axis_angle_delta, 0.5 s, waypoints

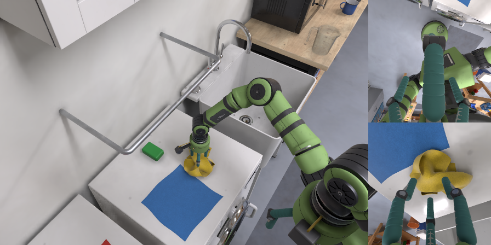R 351 -546 943, 0 1 -100, 71 -71 -1, 56. L 286 -15 1492, 0 0 -100, 0 -100 0, 102. Camera 521 117 2033, -10 -62 -78, -99 16 0

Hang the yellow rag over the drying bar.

right position: -6.1 -9.4 -1.9; rotation: -0.99 0.11 -0.01 0.5; gripper: 5.1
left position: 0.0 0.0 0.0; rotation: 0.55 -0.84 -0.02 0.1
